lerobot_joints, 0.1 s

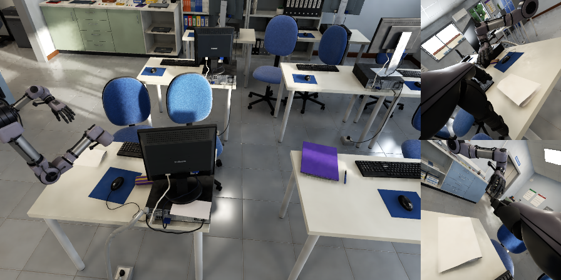R joints 3 8 109 67 -93 -66, 412 -120 905, 4 38 -92, 11 92 38, 30, tips 55 104 74, 30 143 97, 5 154 102, -20 145 97, -44 122 85. L joints -3 25 124 74 -88 -52, 382 191 955, 5 -26 -96, -19 95 -27, 96, tips 15 12 123, 26 -104 125, 5 -106 125, -16 -106 122, -40 -102 103. Torso joints 525. Base. Camera -83 -1449 1979, 59 49 -64, 65 -76 2
{"right_j1.pos": 3.1, "right_j2.pos": 7.7, "right_j3.pos": 108.8, "right_j4.pos": 66.6, "right_j5.pos": -93.3, "right_j6.pos": -66.4, "right_grip.pos": 31, "right_thumb_x.pos": 55.0, "right_thumb_y.pos": 103.7, "right_thumb_z.pos": 74.0, "right_index_x.pos": 30.3, "right_index_y.pos": 143.0, "right_index_z.pos": 96.6, "right_middle_x.pos": 5.0, "right_middle_y.pos": 153.7, "right_middle_z.pos": 102.0, "right_ring_x.pos": -20.1, "right_ring_y.pos": 144.6, "right_ring_z.pos": 97.4, "right_little_x.pos": -44.3, "right_little_y.pos": 122.1, "right_little_z.pos": 85.2, "left_j1.pos": -2.6, "left_j2.pos": 25.1, "left_j3.pos": 123.8, "left_j4.pos": 73.7, "left_j5.pos": -88.2, "left_j6.pos": -52.3, "left_grip.pos": 100, "left_thumb_x.pos": 15.0, "left_thumb_y.pos": 11.9, "left_thumb_z.pos": 123.1, "left_index_x.pos": 25.8, "left_index_y.pos": -104.1, "left_index_z.pos": 124.9, "left_middle_x.pos": 5.0, "left_middle_y.pos": -106.4, "left_middle_z.pos": 125.3, "left_ring_x.pos": -16.1, "left_ring_y.pos": -106.3, "left_ring_z.pos": 121.7, "left_little_x.pos": -39.8, "left_little_y.pos": -102.4, "left_little_z.pos": 102.9, "t1.pos": 524.9, "forward.pos": 0.0, "left.pos": 0.0, "turn_left.pos": 0.0}

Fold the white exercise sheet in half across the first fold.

{"right_j1.pos": 3.1, "right_j2.pos": 7.5, "right_j3.pos": 108.8, "right_j4.pos": 66.6, "right_j5.pos": -93.1, "right_j6.pos": -66.5, "right_grip.pos": 31, "right_thumb_x.pos": 55.1, "right_thumb_y.pos": 103.6, "right_thumb_z.pos": 74.0, "right_index_x.pos": 30.2, "right_index_y.pos": 143.1, "right_index_z.pos": 97.5, "right_middle_x.pos": 5.0, "right_middle_y.pos": 153.7, "right_middle_z.pos": 102.0, "right_ring_x.pos": -19.9, "right_ring_y.pos": 144.7, "right_ring_z.pos": 97.3, "right_little_x.pos": -44.4, "right_little_y.pos": 121.8, "right_little_z.pos": 85.6, "left_j1.pos": -2.5, "left_j2.pos": 25.2, "left_j3.pos": 123.7, "left_j4.pos": 73.8, "left_j5.pos": -88.3, "left_j6.pos": -52.3, "left_grip.pos": 100, "left_thumb_x.pos": 14.8, "left_thumb_y.pos": 11.8, "left_thumb_z.pos": 123.3, "left_index_x.pos": 26.3, "left_index_y.pos": -105.9, "left_index_z.pos": 124.7, "left_middle_x.pos": 5.0, "left_middle_y.pos": -106.5, "left_middle_z.pos": 125.2, "left_ring_x.pos": -15.7, "left_ring_y.pos": -106.3, "left_ring_z.pos": 121.7, "left_little_x.pos": -40.0, "left_little_y.pos": -102.5, "left_little_z.pos": 102.8, "t1.pos": 524.9, "forward.pos": 13.2, "left.pos": -45.0, "turn_left.pos": 6.6}
